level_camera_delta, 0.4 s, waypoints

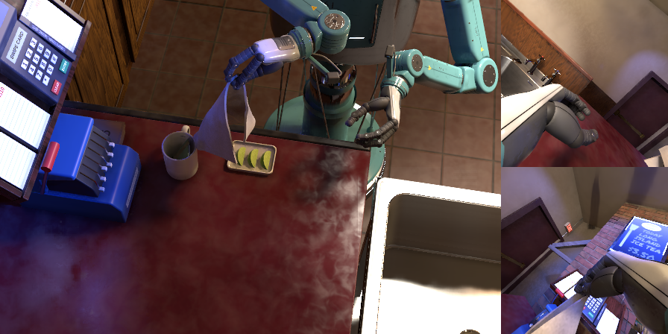R -28 1255 929, -74 58 -35, -52 -82 -24, 0, tips 12 49 123, 21 44 123, 4 59 125. L 235 1462 953, -89 8 -45, -45 0 89, 30, tips 15 -24 124, 21 -69 125, 4 -69 126. Camera 1612, 0 86 51, 100 0 0

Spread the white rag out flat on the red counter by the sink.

R533519482500500500501t508532482i497480489m501487495 L500500500500500500500t500500500m500500500
